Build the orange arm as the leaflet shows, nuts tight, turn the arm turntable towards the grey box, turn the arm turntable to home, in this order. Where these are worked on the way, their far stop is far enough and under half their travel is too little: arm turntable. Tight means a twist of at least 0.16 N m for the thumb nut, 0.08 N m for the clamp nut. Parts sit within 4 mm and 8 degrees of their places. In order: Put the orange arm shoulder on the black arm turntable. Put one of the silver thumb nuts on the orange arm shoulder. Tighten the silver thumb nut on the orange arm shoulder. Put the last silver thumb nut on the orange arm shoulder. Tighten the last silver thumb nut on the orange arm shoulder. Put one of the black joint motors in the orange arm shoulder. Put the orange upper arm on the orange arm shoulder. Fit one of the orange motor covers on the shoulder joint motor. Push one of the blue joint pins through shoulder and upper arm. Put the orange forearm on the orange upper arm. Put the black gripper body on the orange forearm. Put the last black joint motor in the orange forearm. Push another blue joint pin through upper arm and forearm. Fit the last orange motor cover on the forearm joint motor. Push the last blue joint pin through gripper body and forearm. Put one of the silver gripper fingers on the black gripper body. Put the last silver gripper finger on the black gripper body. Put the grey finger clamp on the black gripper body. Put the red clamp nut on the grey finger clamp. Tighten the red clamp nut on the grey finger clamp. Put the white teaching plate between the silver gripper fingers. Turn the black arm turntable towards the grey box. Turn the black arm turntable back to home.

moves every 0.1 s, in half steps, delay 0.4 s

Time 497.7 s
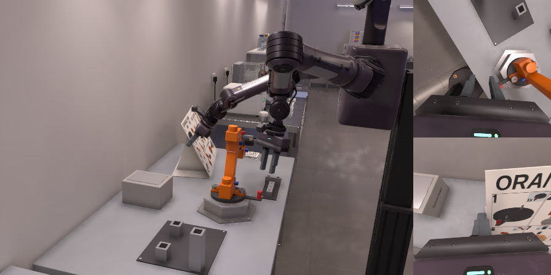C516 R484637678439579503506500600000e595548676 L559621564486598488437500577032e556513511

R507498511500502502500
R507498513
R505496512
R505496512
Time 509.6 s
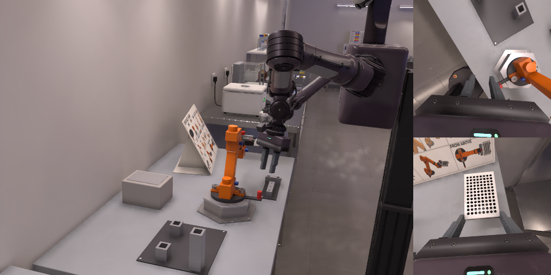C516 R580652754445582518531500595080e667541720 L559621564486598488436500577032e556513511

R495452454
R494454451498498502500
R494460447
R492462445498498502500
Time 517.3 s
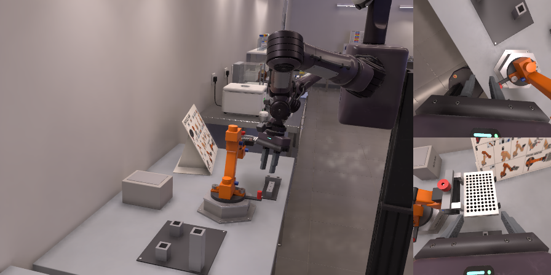C516 R567626676442581511527506596087e657539720 L559621564486598488437500577032e556513511

R510490497
R508490497
R508492499
R510492499
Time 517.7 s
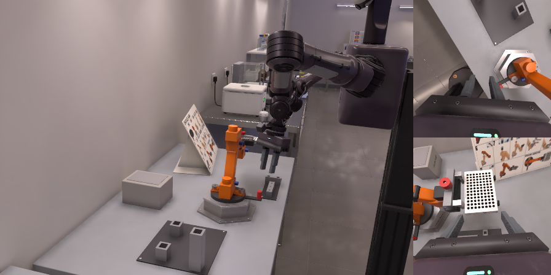C516 R569624675442581511527506596087e658539720 L559621564486598488436500577032e556513511

R510490497
R508490497
R508492497
R510492497
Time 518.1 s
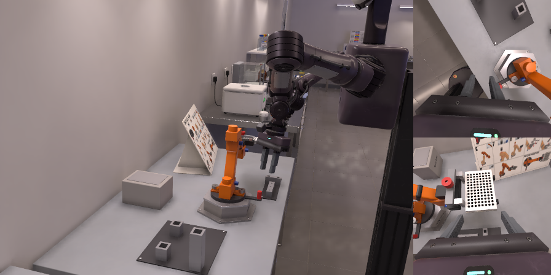C516 R570623675442581511527505596087e660538720 L559621564486598488436500577032e556513511

R510490497
R508490499
R508490499
R508490497
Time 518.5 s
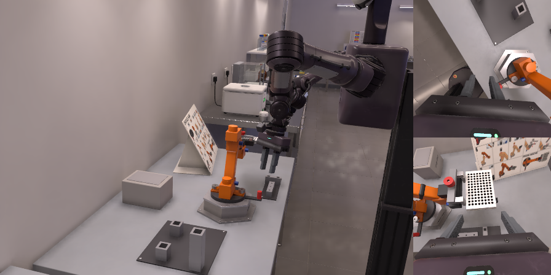C516 R572621675442581511527505596087e662537720 L559621564486598488437500577032e556513511

R508490497
R508492499
R508494499
hold
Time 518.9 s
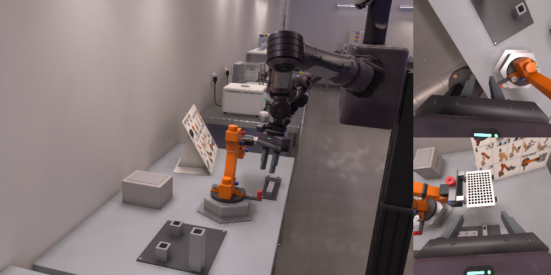C516 R574619674442581511527505596087e664537720 L559621564486598488437500577032e556513511

hold
R502500500500500500496
R501498508 L502504504
R503494520500500500489 L501510512500502500500
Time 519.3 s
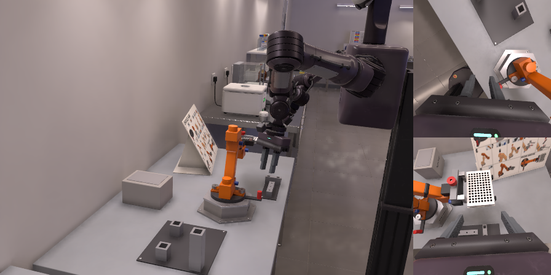C516 R575618674442581511527506596087e665536720 L559621564486598488437500577032e556513511

R504490534 L500514522500504500500
R505488544500500500479 L502518528502504500500
R504488552 L502522532502504498500
R502486558500500500469 L502526534500504498500
R502488558 L500526534500506500500
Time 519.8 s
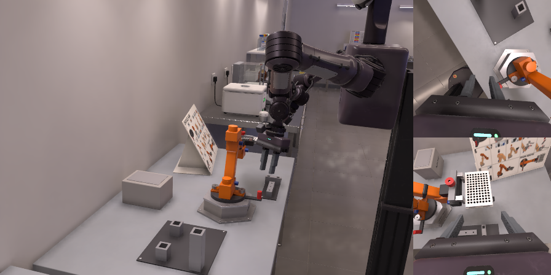C516 R575617676442581511527506596087e668536720 L559622565486598488437500578032e555514513

R500488560500500500460 L500524534502506500504
R498490560502500500473 L502524534502504498500
R498492558502500500477 L502526534502504498500
R494496558502500502500 L500526534502506500500
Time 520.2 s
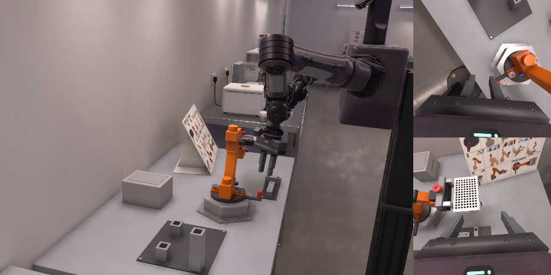C516 R575615688442581511527506596087e677535719 L559627573487599489439501580032e551517521

R492498560504502502489 L500528534502506500505
R492500558 L500530532502506498505
R490502557504500502489 L502532528502504498497
R488502555504500502500 L502536522e498522534
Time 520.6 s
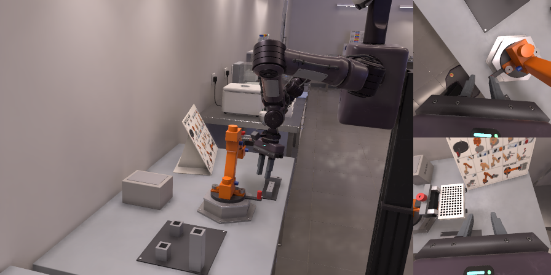C516 R575613702443581511526505596035e683534717 L558633581488599490443501582032e548521530

R488502555504500500494 L503538518
R488500551504500502500 L503536512
R491502545504502502495 L504532506e499532512
R496502534 L502526502e500528506
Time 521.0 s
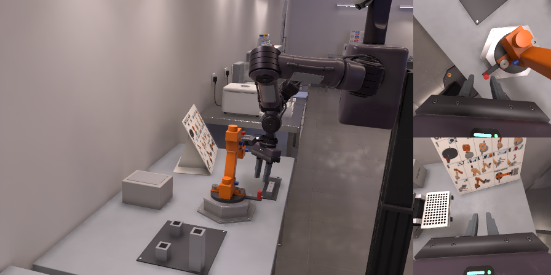C516 R572613716441580514527503596013e684534717 L558640589488599492446500584037e547526538

R496498522502500500500e488496503 L504518500500502500500e500518506
R499496510 L502508500
hold
R502500498
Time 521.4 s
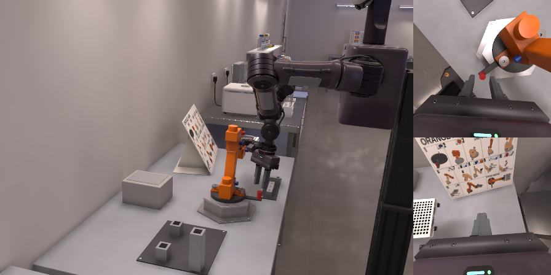C516 R569615728441579516527501596000e682535718 L558648592488599492446500584034e547532543

hold
hold
hold
L500498496
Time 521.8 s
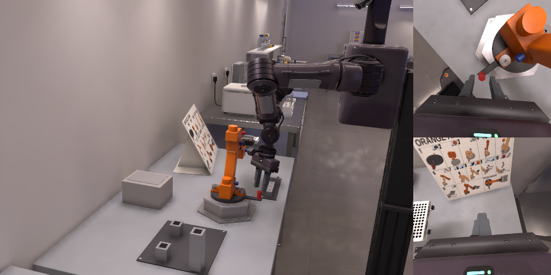C516 R569615731441579516527501596000e681534718 L559651593488599492447500585034e547535544

R500496496 L500498494
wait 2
R502498496
hold
L502502498500500500503
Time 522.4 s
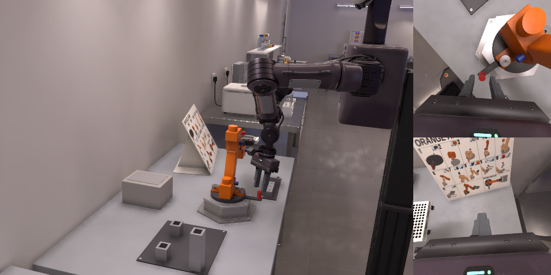C516 R568615731441579516527501596000e681534718 L559651593488599492447500585034e547534544

L502506498
L502512498500500500496
L502518498e502522502
L502522500502500500493e502526498
L502522500
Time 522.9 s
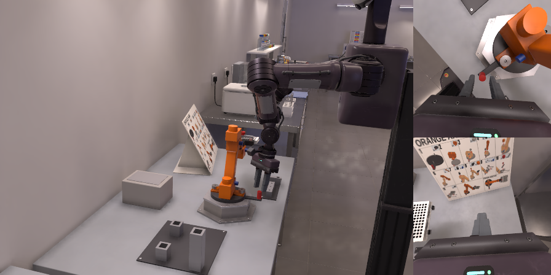C516 R568615731441579516527501596000e681534718 L559651593488599492447500585034e547535544

L500518498
L502514498
L500508500
hold
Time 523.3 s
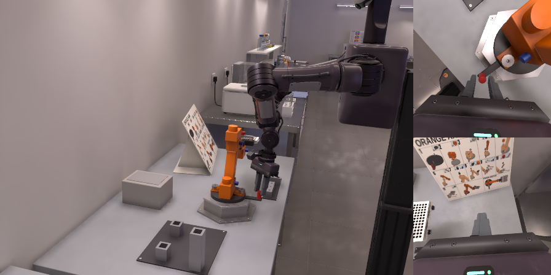C516 R568614731441579516527501596000e681534718 L559656593488599492447500585027e547538544

L502500496500500500503
L502498496500500500486
hold
hold
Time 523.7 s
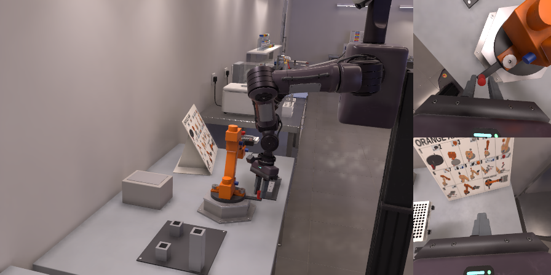C516 R568615731441579516527501596000e681534718 L559659593488599492447500585027e548541545

hold
hold
hold
L500500498500500500494
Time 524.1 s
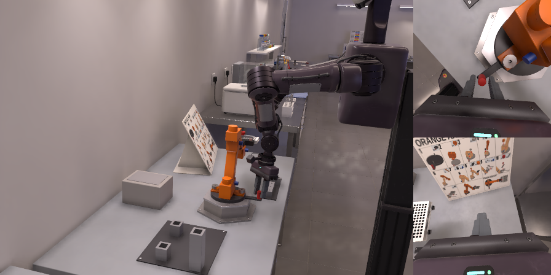C516 R568615731441579516527501596000e681534718 L559658593488599492447500585024e548541545

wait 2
L502500500500498500500
hold
L502500502500496500500
L502500504500494500500
L504500504500494500500
L504500506500492500500
L504500506500492500500
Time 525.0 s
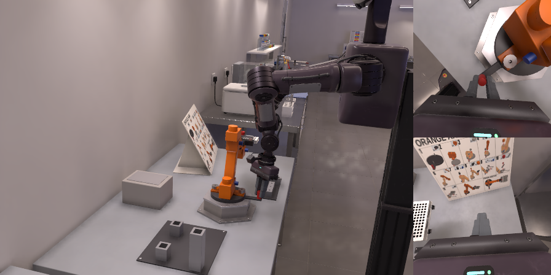C516 R568614731441579516527501596000e681534718 L559658593488599492446500584017e548541545

L504498506500494500500
L504498506500494500500
L504498506500492500500
L504498506500492500500
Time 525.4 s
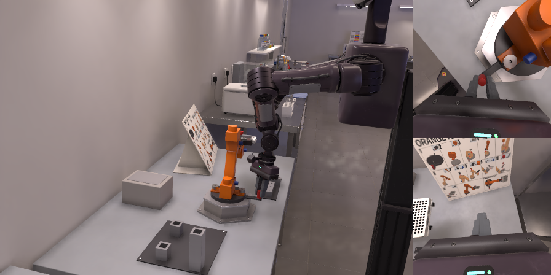C516 R568615731441579516527501596000e681534718 L559658594488599492443500582017e548542546

L502498506500494500500
L502498506500494500500
L502498506502494500500
L502498506502494500500
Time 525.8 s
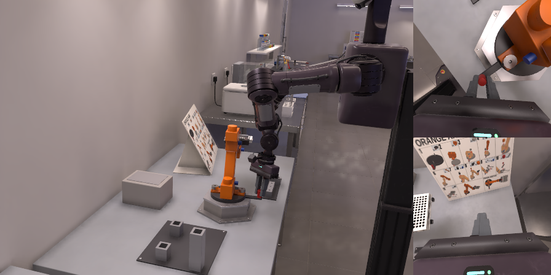C516 R568615731441579516527501596000e681534718 L559658596489599491439500579017e548542547

L502498506500492500500
L502498506500492500500
L502498506500494500500
L502498506500494500500
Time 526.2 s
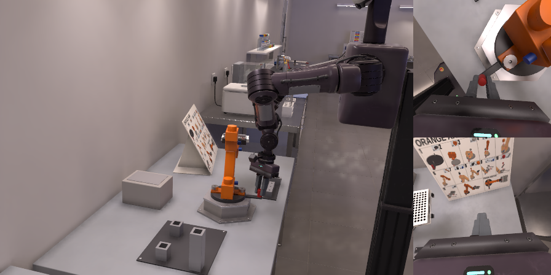C516 R568614731441579516527501596000e681534718 L560658597489599490435500576017e548543548

L502498506500494500500
L502500506502494500500
L502500506502494500500
L502500506500492500500
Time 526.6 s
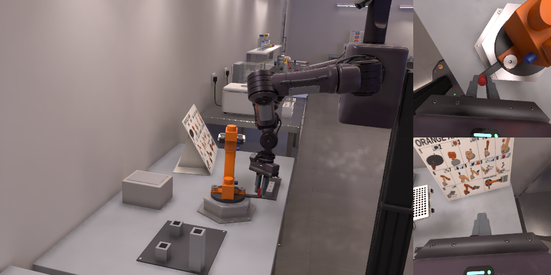C516 R568615731441579516527501596000e681534718 L560658599490599490431500572017e548544550

L502500506500492500500
L500500504500494500500
L500500504500494500500
L500500506500494500500
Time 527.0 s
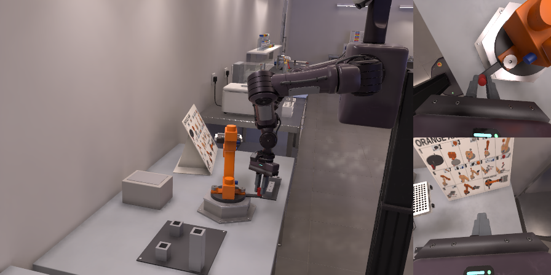C516 R568614731441579516527501596000e681534718 L560658600490599489428500569017e549545551

L500498506500494500500
L500498506502494500500
L500498506502492500500
L500498506500492500500
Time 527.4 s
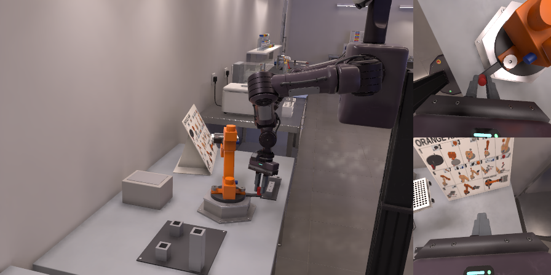C516 R569615731441579516527501596000e681534718 L560658602491599489424500565017e549546552

L500498506500494500500
L500498506500494500500
L500498506500494500500
L500498506500494500500
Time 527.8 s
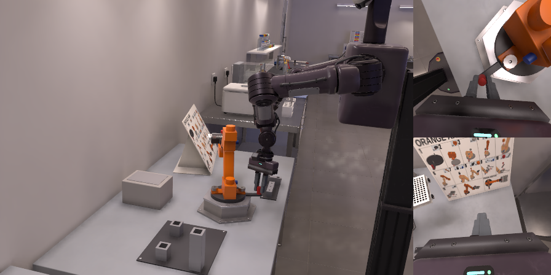C516 R568615731441579516527501596000e681534718 L560658604492599488421500561017e549546553

L500498506502494500500
L500498506502494500500
L500500506500492500500
L500500506500494500500
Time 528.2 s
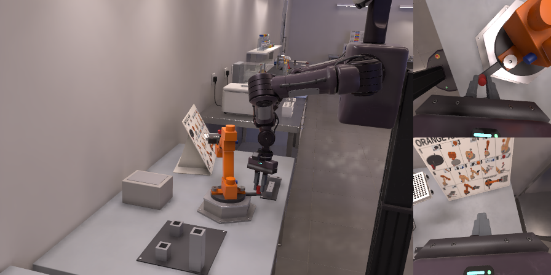C516 R568614731441579516527501596000e681534718 L560658605492599488418500557017e550547554

L500498504500496500500
L500498504502496500500
L500498502502496500500
L500498502
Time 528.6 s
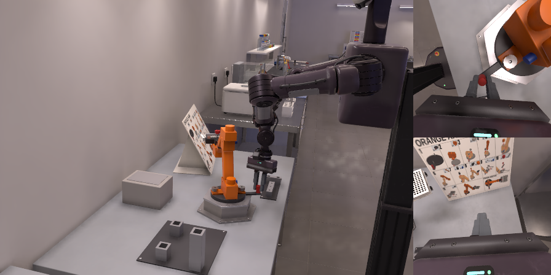C516 R568614731441579516527501596000e681534718 L559658607493599488415500553017e550548556

hold
hold
hold
L500498500500498500500
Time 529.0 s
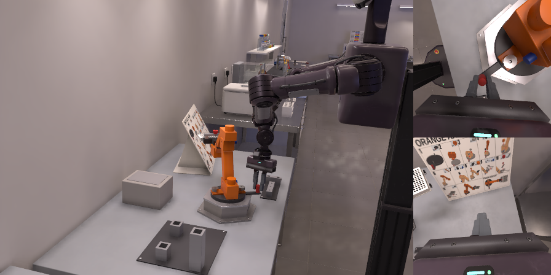C516 R568615731441579516527501596000e681534718 L559658608493599487413500550017e550548556

L500498502
L500498502500496500500
L498498504500496500500
L498498504500494500500
L500498504502494500500
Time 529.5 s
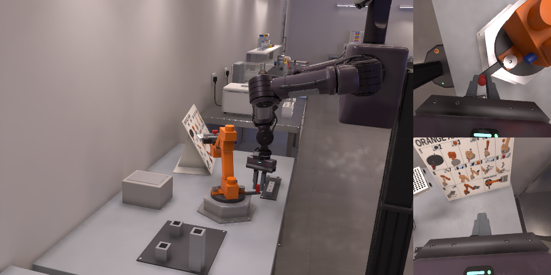C516 R568614731441579516527501596000e681534718 L559658608493599487413500549017e550548556

L500498504502494500500
L498498504500494500500
L500498504500494500500
L500498504502494500500
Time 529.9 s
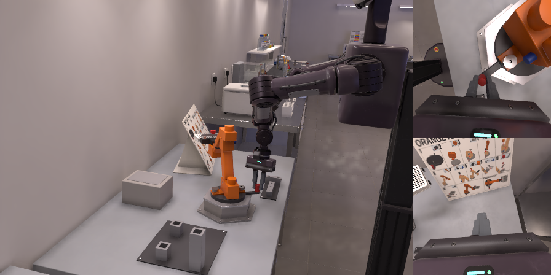C516 R569614731441579516527501596000e681534718 L559658609494599487411500546017e551549557

L500498504502494500500
L498500506500494500500
L498500506500494500500e501498512
L498500504502494500500e501496510
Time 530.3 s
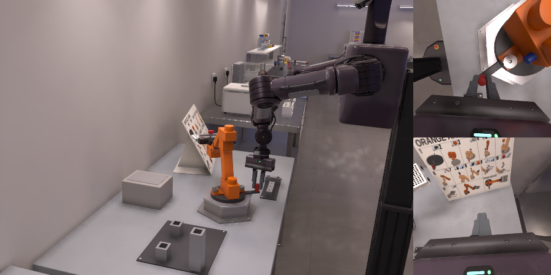C516 R568614731441579516527501596000e681534718 L559658610494599487409500542017e551549558

L498500504502494500500e502500506
L498500504500494500500
L498500504500494500500
L498500504500494500500
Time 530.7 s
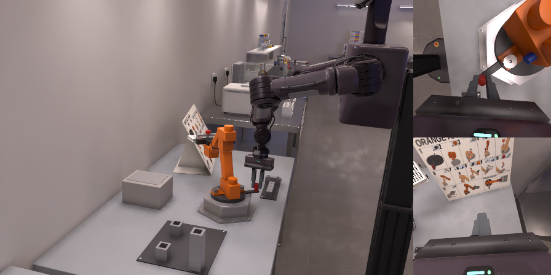C516 R569615731441579516527501596000e681535718 L558658612495599487408500538017e551549560

L498500504502494500500
L498500504502494500500
L498500504500494500500
L498500504500494500500
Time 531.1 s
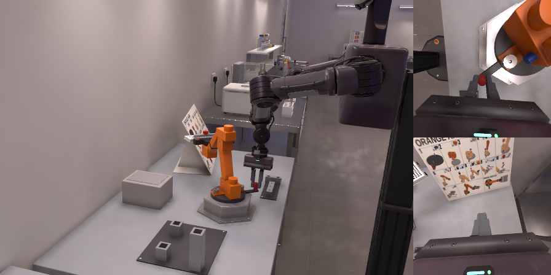C516 R568614731441579516527501596000e681535718 L558658613496599486406500534017e552549561

L498500502502494500500
L498500502502494500500
L498500504500494500500
L498500504500494502500
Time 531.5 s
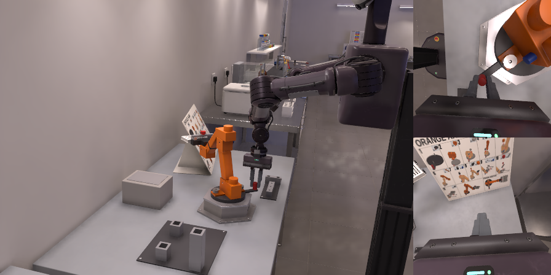C516 R568614731441579516527501596000e681535718 L557658614496599486404500529017e552550562

L498500502500494502500
L498500504502494500500
L496498504502494500500
L496498504502494500500
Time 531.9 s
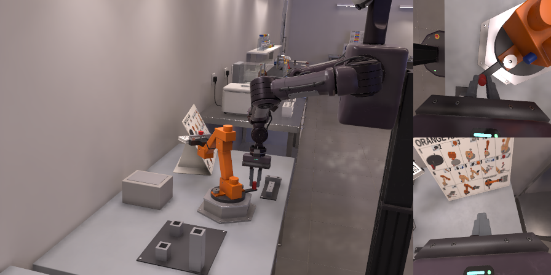C516 R568614731441579516527501596000e681535718 L556658616497599486403500525017e552550563

L496498504500494500500
L496498504500494500500
L496498504502494500500
L496498504502494500500
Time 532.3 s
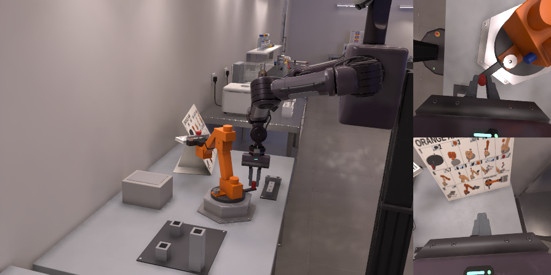C516 R569615731441579516527501596000e681535718 L556658617497599486402500521017e553551563

L496498504502494500500
L496498502500494500500
L498498500
hold
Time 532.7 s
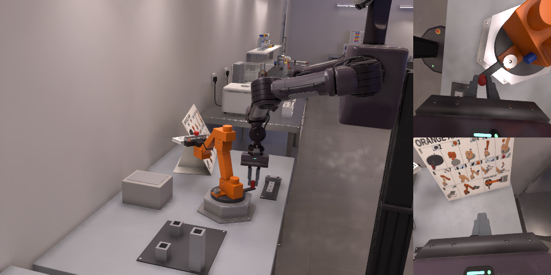C516 R568614731441579516527501596000e681535718 L555658618498599486401500517017e553551564

L500498498
hold
hold
L498498500500496500500
